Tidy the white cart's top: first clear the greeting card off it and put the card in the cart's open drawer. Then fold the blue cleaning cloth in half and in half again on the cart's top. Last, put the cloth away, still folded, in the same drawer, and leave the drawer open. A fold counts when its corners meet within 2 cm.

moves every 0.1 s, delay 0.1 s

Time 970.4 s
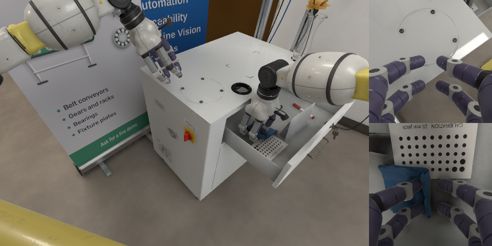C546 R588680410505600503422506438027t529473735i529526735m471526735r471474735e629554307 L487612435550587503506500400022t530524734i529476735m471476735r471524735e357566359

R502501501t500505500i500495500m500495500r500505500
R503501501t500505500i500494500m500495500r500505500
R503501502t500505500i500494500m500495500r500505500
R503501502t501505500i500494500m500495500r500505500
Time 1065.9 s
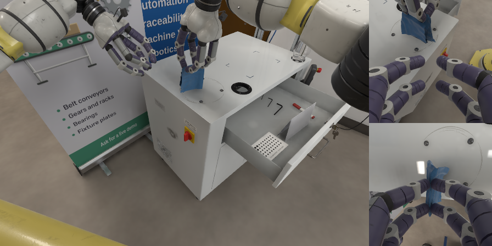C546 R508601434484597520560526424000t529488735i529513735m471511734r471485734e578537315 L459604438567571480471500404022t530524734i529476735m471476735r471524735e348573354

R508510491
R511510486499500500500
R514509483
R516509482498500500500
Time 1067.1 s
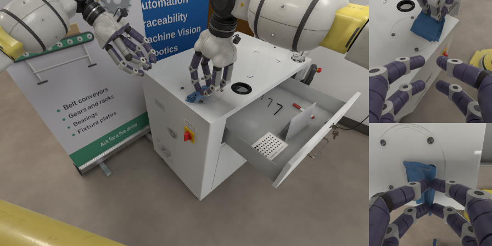C546 R523617415490599514561517423000t529488735i529513735m471511734r471485734e607540312 L459604438568571480471500404022t530524734i529476735m471476735r471524735e348573354

R510518485494500496500
R510515486494500496500
R511512487495500497500
R510510489496500497500
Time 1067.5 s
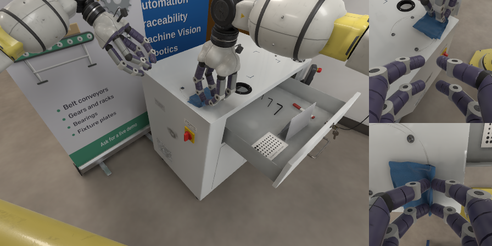C546 R529625408495600506562508422000t529488735i529513735m471511734r471486734e608542312 L459604438568571480471500404022t530524734i529476735m471476735r471524735e348573354

R510509489496500497500
R507506491496500497500
R504504495
R501502498
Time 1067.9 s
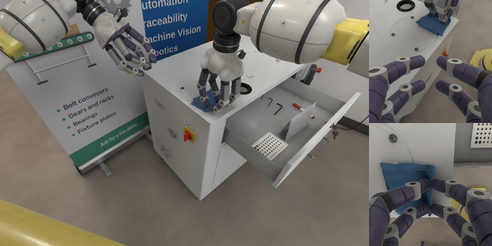C546 R533628403499600501562502421000t529488735i529513735m471511734r471486734e610543312 L459604438567571480471500404022t530524734i529476735m471476735r471524735e348573354

R501500499499500499500
hold
hold
hold
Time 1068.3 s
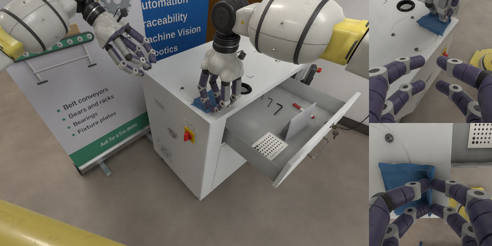C546 R533629402500600500562500421000t529488735i529513735m471511734r471486734e609543312 L459604438567571480471500404022t530524734i529476735m471476735r471524735e348573354

hold
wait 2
R499497501501500501500e502495499
R498492503502500502500
R497483505504500503500
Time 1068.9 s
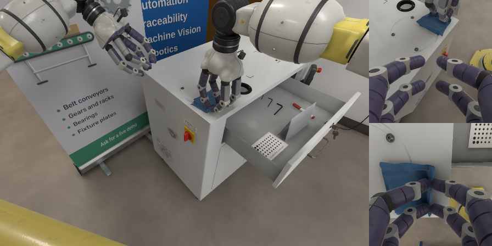C546 R533628403499600501562501421000t529488735i529513735m471511734r471486734e609543312 L459604438567571480471500404022t530524734i529476735m471476735r471524735e348573354

R496478506505500505500
R497474507507500506500
R498473505507500506500
R500471502508500507500
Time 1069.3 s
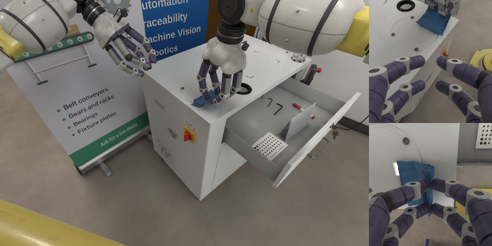C546 R531618406493599510561512422000t529488735i529513735m471511734r471486734e614539310 L459604438568571480471500404022t530524734i529476735m471476735r471524735e348573354

R501471500509500508500
R504472498509500508500
R505474496508500508500
R507482494506500507500
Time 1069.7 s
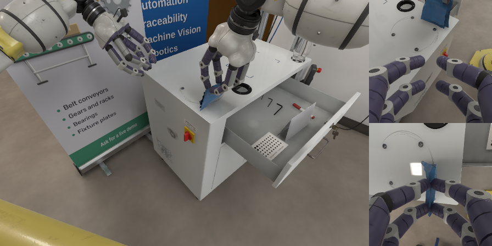C546 R531606406484596523559528425000t529488735i529513735m471511734r471486734e627535305 L459604438568571480471500404022t530524734i529476735m471476735r471524735e348573354

R508488493504500506500
R506494493502499504500
R504498495501499502500
hold
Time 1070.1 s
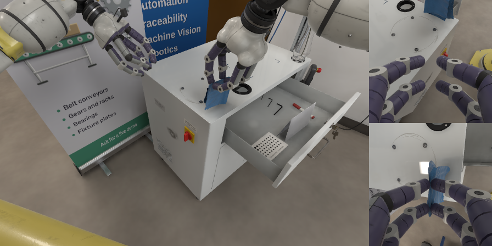C546 R533601404477593530558537427000t529488735i529513735m471511734r471485734e638534299 L459604438568571480471500404022t530524734i529476735m471476735r471524735e348573354

hold
hold
hold
R501500500
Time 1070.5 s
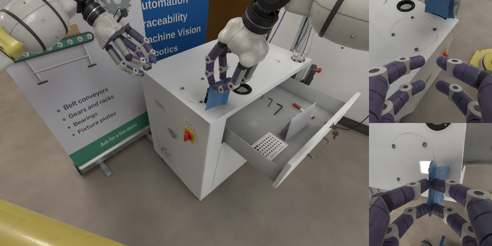C546 R534601403477593529558537427000t529488735i529513735m471511734r471485734e639535299 L459604438567571480471500404022t530524734i529476735m471476735r471524735e348573354

hold
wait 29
R500505500
R500510500
R498515502
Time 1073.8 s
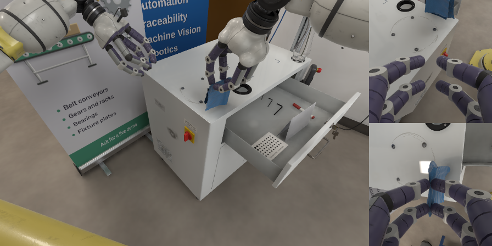C546 R534602403477593529558537427000t529488735i529513735m471511734r471485734e639535299 L459604438567571480471500404022t530524734i529476735m471476735r471524735e348573354

R496515505
R493513509
R490509513
R488507514
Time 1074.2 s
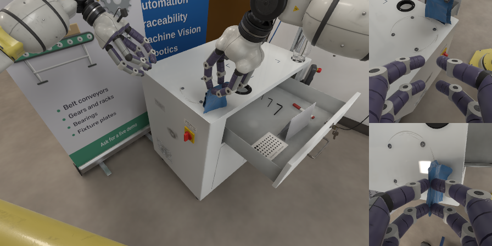C546 R532608405477593529558537427000t529488735i529513735m471511734r471485734e637538300 L459604438567571480471500404022t530524734i529476735m471476735r471524735e348573354

R488506513
R491506510
R495507506500501499500
R498506502499501499500
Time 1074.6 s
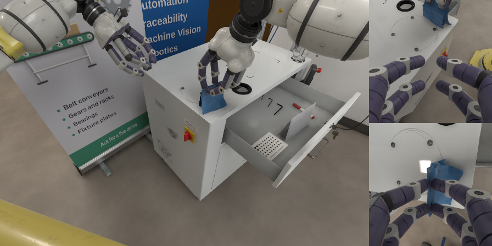C546 R528611411477593528558536427000t529488735i529513735m471511734r471486734e631540304 L459604438567571480471500404022t530524734i529476735m471476735r471524735e348573354

R500505500499500499500
hold
hold
hold
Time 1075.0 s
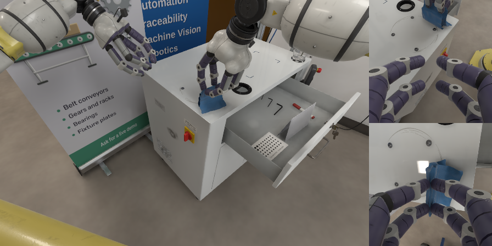C546 R528613411479594526558534426000t529488735i529513735m471511734r471486734e628541305 L459604438567571480471500404022t530524734i529476735m471476735r471524735e348573354

hold
hold
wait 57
R499499500503500498500
R498497500506500496500
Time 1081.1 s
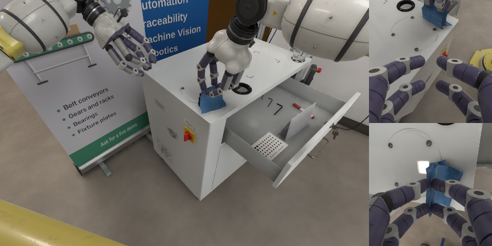C546 R528613411479594527558534426000t529488735i529513735m471511734r471486734e629541305 L459604438567571480471500404022t530524734i529476735m471476735r471524735e348573354

R496494499510500493500
R495493499511499492500e498479496
R495494499510499493500
R498495500507500495500
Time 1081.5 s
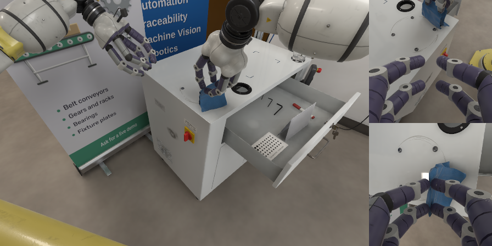C546 R526610412488591540562539432000t529488735i529513735m471511734r471486734e628535304 L459604438568571480471500404022t530524734i529476735m471476735r471524735e348573354

R500498500504500498500
hold
R500500500
R499500500499500500500
